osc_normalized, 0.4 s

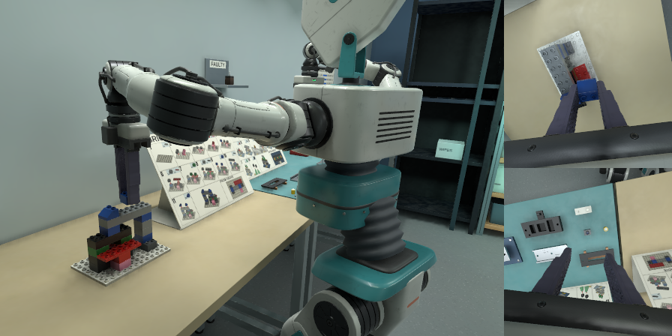R 430 -260 293, 0 0 -100, 0 100 0, 57. L 266 513 176, -1 0 -100, -100 -9 1, 31. Base. Camera -449 770 438, 73 -63 -25, -64 -76 4

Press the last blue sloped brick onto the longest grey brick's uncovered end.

[0.000, 0.000, 0.000, 0.000, 0.000, 0.000, 0.12, 0.364, -0.294, -0.127, 0.003, 0.010, 0.290, 0.99, 0.000, 0.000, 0.000]
